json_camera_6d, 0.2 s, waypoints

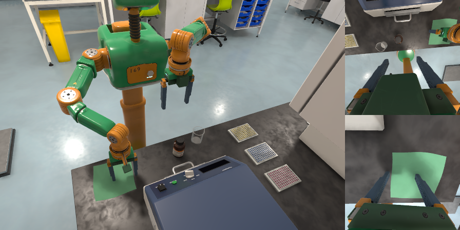R -185 233 769, -6 76 65, -94 17 -29, 73. L 10 -44 707, -7 71 70, -91 24 -34, 80. Camera 735, 7 -71 -70
{"right": {"position": [-0.185, 0.233, 0.769], "rotation": [0.332, 0.631, -0.702, -0.941, 0.171, -0.292], "gripper": 0.073}, "left": {"position": [0.010, -0.044, 0.707], "rotation": [0.413, 0.664, -0.624, -0.908, 0.245, -0.340], "gripper": 0.080}}

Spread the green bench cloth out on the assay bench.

{"right": {"position": [-0.185, 0.235, 0.771], "rotation": [0.332, 0.630, -0.701, -0.941, 0.171, -0.292], "gripper": 0.073}, "left": {"position": [0.010, -0.044, 0.707], "rotation": [0.413, 0.663, -0.625, -0.908, 0.244, -0.341], "gripper": 0.080}}
